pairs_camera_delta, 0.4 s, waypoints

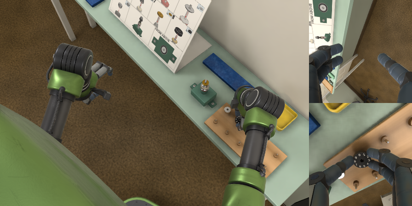R 279 51 1016, 7 48 87, 20 85 -48, 20, tips 0 -18 144, 12 19 146, -12 19 146. L -165 -63 959, 25 -12 96, -45 87 22, 60, tips 0 39 146, 12 -38 146, -12 -38 146. Base. Camera 1867, -6 -44 -89

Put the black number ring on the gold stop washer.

R: position x=-13 y=-28 z=-33 rotation rx=-0.2 ry=-0.9 rz=-1.7 grip=-15 thumb thumb_x=+0 thumb_y=+16 thumb_z=-7 index index_x=+0 index_y=-12 index_z=-5 middle middle_x=+0 middle_y=-14 middle_z=-4 | L: position x=+0 y=+0 z=+0 rotation rx=+0.1 ry=+0.1 rz=+0.0 grip=+1 thumb thumb_x=+0 thumb_y=+1 thumb_z=+0 index index_x=+0 index_y=-1 index_z=+0 middle middle_x=+0 middle_y=-1 middle_z=+0 | base forward=+0 left=+0 turn_left=+0.0
